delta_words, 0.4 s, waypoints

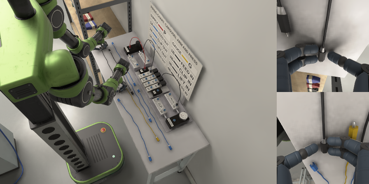R -134 1301 845, 13 98 -15, 92 -6 40, 16, tips 0 -17 129, 12 16 130, -12 16 131. L -312 1302 1268, -3 98 19, -89 6 -45, 17, tips 0 17 130, 12 -17 131, -12 -17 131. Base. Camera 2105, 0 84 54, 100 0 0

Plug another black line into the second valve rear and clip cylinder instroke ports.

R right 2 down 2 close 11t500506500i500494500m500494500 L right 1 down 2 away 1 close 12t500493500i500506500m500508500 B500500500
